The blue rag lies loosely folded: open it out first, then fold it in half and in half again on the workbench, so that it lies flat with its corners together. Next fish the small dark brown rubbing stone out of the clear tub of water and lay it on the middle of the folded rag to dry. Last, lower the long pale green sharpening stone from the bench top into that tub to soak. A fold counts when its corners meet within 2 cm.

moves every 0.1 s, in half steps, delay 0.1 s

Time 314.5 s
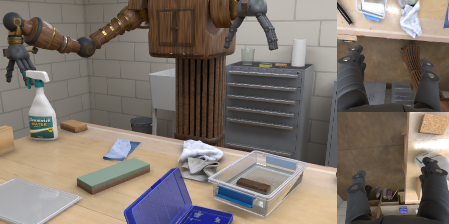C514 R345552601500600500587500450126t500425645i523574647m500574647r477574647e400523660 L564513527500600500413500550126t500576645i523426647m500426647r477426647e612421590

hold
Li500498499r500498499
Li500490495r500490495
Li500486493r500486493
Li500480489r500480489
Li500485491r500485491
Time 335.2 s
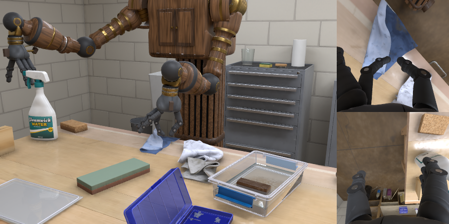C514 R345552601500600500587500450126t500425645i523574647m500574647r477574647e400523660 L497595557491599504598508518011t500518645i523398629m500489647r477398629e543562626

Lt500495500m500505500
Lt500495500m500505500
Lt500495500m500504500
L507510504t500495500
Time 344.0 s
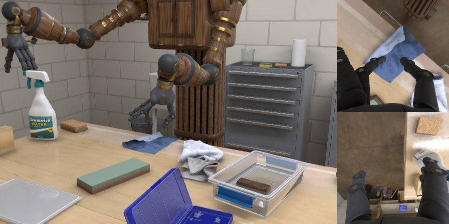C514 R345542601500600500587500450126t500425645i523574647m500574647r477574647e400513660 L489588561481597516598518506030t500525645i523398629m500478647r477398629e542551624

L515514517500510500500t500494500m500505500
L515514515502510499500t500495500m500505500
L513516515501510498500t500495500m500505500
L513516515503510497500t500495500m500505500
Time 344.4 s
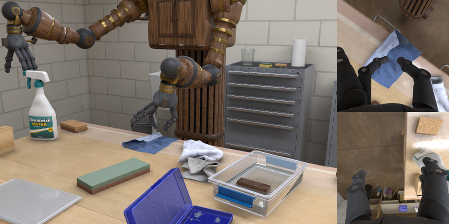C514 R345542601500600500587500450126t500425645i523574647m500574647r477574647e400513660 L493592565483597518598518498017t500518645i523398629m500484647r477398629e544552628

L512516513505510495500t500495500m500505500
L507528509509508489500t500495500m500505500
L501538502512504484500t500495500m500505500
L498534499509502487500t500495500m500505500
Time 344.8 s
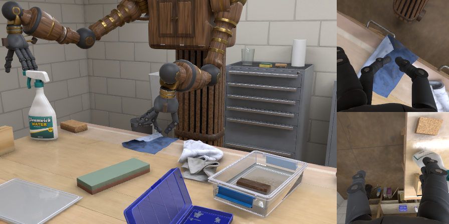C514 R345542601500600500587500450126t500425645i523574647m500574647r477574647e400513660 L494598567492596525599510493005t500513645i523398629m500490647r477398629e543552626

L498524499t500495500m500505500
L500510500t500495500m500505500
L501504502500500500500t500499500m500501500
L494504502505500496500t500502500m500498499
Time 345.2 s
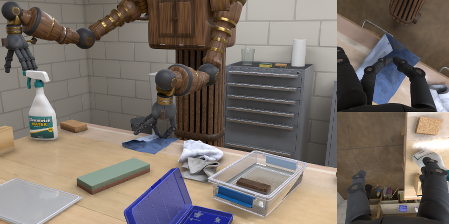C514 R345542601500600500587500450126t500425645i523574647m500574647r477574647e400513660 L494601567494596527599508493000t500508645i523398629m500493647r477398629e542551624

L488504501509500495500m500498499
L486504502507500496500t500510500m500490499
L488502501506500498500t500504500m500496500
L492502502t500512500m500489500
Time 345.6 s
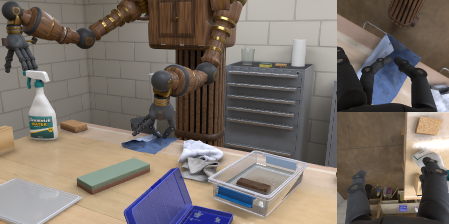C514 R345542601500600500587500450126t500425645i523574647m500574647r477574647e400513660 L492601567497595531600505493008t500513645i523398629m500488646r477398629e539550622

L494502502504500501500t500507500m500496500
L492502502t500514500m500491500
L494502502504500499500t500510500m500496500
L494502502504500499500t500516500m500492500
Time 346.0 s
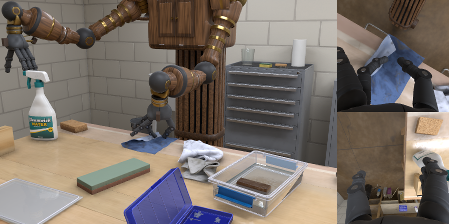C514 R345542601500600500587500450126t500425645i523574647m500574647r477574647e400513660 L490601567498594534600505493026t500523644i523398629m500480646r477398629e538548620

L494502502504500499500m500495500
L496502501t500515500m500492500
L496502501504500499500t500513500m500494500
L496502501t500513500m500494500
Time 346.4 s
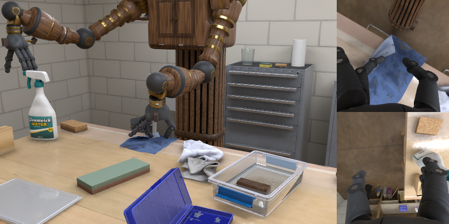C514 R345542601500600500587500450126t500425645i523574647m500574647r477574647e400513660 L489601568499593537600504493046t500535644i523398629m500472646r477398629e536547618

L494502500502500501500t500512500m500493500
L494500500502500501500t500510501
L494500500t500510501m500493500
L494502500502500499500t500506501
